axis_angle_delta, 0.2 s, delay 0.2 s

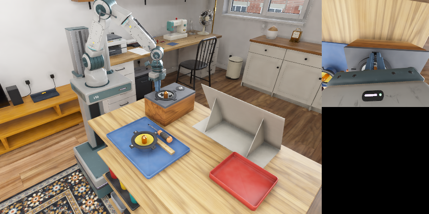R 452 242 157, 0 0 -100, -21 98 0, 8. Base. Camera 1314 -454 718, -65 54 -53, 64 77 0

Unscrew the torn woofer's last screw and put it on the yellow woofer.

position: -0.1 0.0 -0.1; rotation: -0.01 0.00 1.00 51.6; gripper: 0.5
base: 0.0 0.0 0.0
